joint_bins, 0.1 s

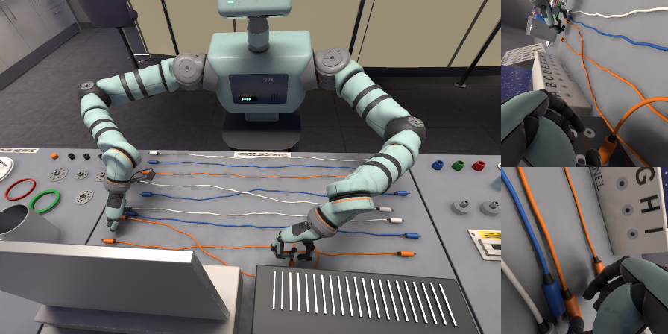R joints 58 83 -50 113 74 -88 65, 535 -398 9, -7 -43 -90, 99 4 -10, 14, tips 14 21 91, 14 58 92, 5 37 62. L joints 81 50 -54 81 112 -65 -39, 646 102 69, 43 -1 -90, 0 100 -1, 14, tips 14 -21 90, 14 -58 92, 5 -37 62. Torso joints 176. Base. Camera 857 60 634, -65 -10 -75, -8 99 -6

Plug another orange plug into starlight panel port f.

129 126 128 125 128 128 127 43 128 128 128 128 128 128 128 128 128 128 128 128 128 128 128 128 45 128 128 128 128 128 128 128 128 128 128 128 128 128
